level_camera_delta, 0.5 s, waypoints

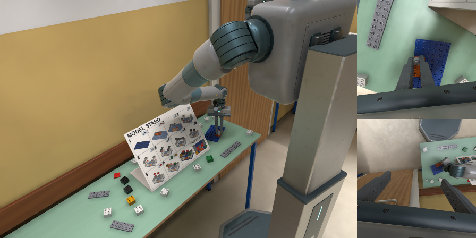R 384 287 1261, 0 100 0, -87 0 -50, 128. L 175 809 1156, 0 100 0, -98 0 20, 14. Base. Camera 853, -4 52 85, 100 8 0

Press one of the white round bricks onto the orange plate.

R499500500500500500500 L502504502500501500486 B500500500
